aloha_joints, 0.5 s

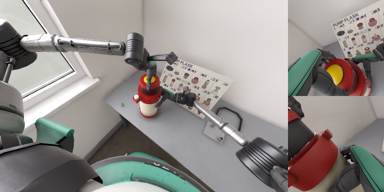R joints 47 17 -66 58 137 -49 -23, 462 103 858, -57 78 -26, 81 59 0, 96, tips 15 -18 120, 21 108 123, 4 107 125, -12 104 122, -28 101 104. L joints 103 55 -100 129 57 -74 83, 445 113 1021, -1 -7 -100, -100 -3 1, 91, tips 16 5 125, 21 -100 125, 4 -103 126, -13 -99 121, -28 -97 106. Torso joints 296. Base. Head 19 48. Camera 105 26 1345, 58 22 -79, 32 -95 -2
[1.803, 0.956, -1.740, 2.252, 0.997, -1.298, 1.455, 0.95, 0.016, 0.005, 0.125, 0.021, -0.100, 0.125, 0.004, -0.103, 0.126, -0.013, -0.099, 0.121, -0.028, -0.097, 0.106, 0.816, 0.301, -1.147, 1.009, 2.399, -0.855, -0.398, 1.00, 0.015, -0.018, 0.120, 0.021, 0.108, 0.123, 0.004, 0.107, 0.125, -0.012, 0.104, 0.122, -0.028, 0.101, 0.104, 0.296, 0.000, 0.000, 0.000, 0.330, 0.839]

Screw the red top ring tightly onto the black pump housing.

[1.762, 1.093, -1.707, 2.075, 1.619, -0.882, 0.108, 0.80, 0.014, -0.032, 0.125, 0.020, -0.079, 0.128, 0.004, -0.093, 0.126, -0.013, -0.093, 0.122, -0.029, -0.097, 0.106, 0.820, 0.306, -1.150, 1.018, 2.397, -0.852, -0.389, 1.00, 0.015, -0.013, 0.121, 0.021, 0.104, 0.125, 0.004, 0.104, 0.125, -0.012, 0.102, 0.122, -0.028, 0.102, 0.103, 0.295, 0.000, 0.000, 0.000, 0.330, 0.839]
